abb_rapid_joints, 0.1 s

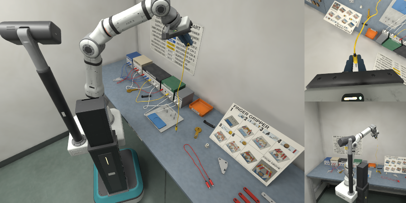R joints 114 4 61 18 78 -71, -86 -497 685, 4 -65 -76, 65 59 -47, 13. Torso joints 519. Base. Camera -780 -143 1015, 71 -19 -68, -25 -97 1
MoveAbsJ [113.6,3.7,61.5,17.5,78.0,-71.4], vmax, fine, tool0;
g_MoveTo 12.6;
Set_torso [519.0];
Set_base [0.0,0.0,0.0];

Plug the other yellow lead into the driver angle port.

MoveAbsJ [107.4,-1.8,66.0,13.8,79.5,-62.4], vmax, fine, tool0;
g_MoveTo 0.0;
Set_base [0.1,0.0,0.0];
